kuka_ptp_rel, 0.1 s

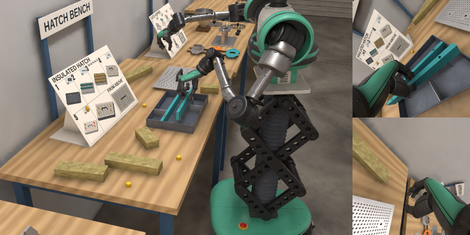R joints 44 71 -47 104 29 -84 55, 492 -477 138, -14 -35 -93, 85 -52 7, 26, tips 15 26 124, 24 67 125, 7 67 125, -10 40 66, -21 39 59. L joints 34 29 -63 128 4 -100 47, 374 38 86, 7 22 -97, -97 26 -1, 6, tips 15 -36 124, 23 -57 125, 7 -57 125, -10 -43 56, -22 -42 51. Torso joints 305. Base. Camera 385 1581 831, 2 -88 -48, -100 -3 1

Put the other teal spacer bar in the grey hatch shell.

R: GRIP(25.5)
L: PTP_REL {A1 -0.08, A2 0.04, A3 -0.05, A4 -0.17, A5 -0.08, A6 0.24, A7 0.03}
L: GRIP(0.0)
L: SET_index({index_x 0.3, index_y -0.8, index_z 0.9})
